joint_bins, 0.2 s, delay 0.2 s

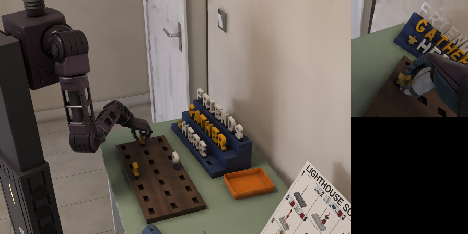R joints -7 11 -36 102 -29 -64 69, 375 -51 55, 10 11 -99, 93 -36 6, 22, tips 13 22 104, 20 57 105, 6 56 105, -8 34 55, -18 33 50. Torso joints 810. Base. Camera -541 -1447 1063, 54 69 -48, 77 -64 -4

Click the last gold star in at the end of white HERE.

128 128 128 128 128 128 128 24 128 131 128 128 124 128 128 124 128 128 128 128 128 128 128 128 128 128 128
